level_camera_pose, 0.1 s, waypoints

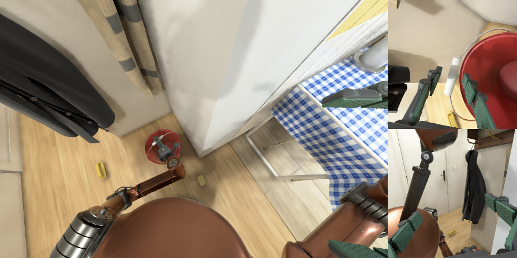R 141 135 8, -99 7 10, 8 -24 97, 138. L -242 845 241, -55 50 67, 36 86 -35, 52. Head 15 69. Camera 1238, 0 93 36, 100 0 0
R535534252401507510508476597138 L440711310445550567536586465052 E500500

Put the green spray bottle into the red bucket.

R535534252401507511509476597138 L447706302445550567536586465062
